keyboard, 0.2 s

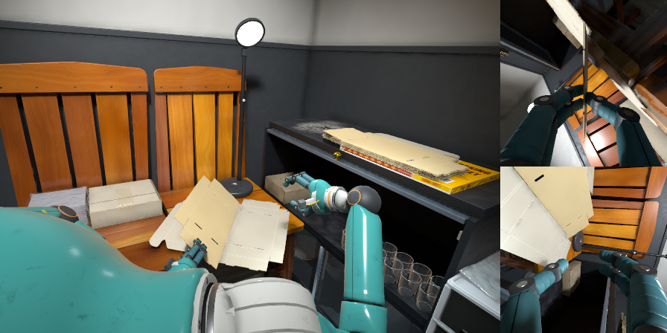R 142 367 724, -51 34 79, -25 -94 25, 45, tips 0 -32 146, 12 30 147, -12 30 146. L -130 532 678, 22 1 98, -71 69 15, 0, tips 0 9 144, 12 -5 146, -12 -3 146. Base. Camera 626, 2 37 93, 100 -5 0

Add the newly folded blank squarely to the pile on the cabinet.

R> a21 f26 w6 q3 x1 L> a10 f9 w2 k3 e1 l12 index 0 1 -1
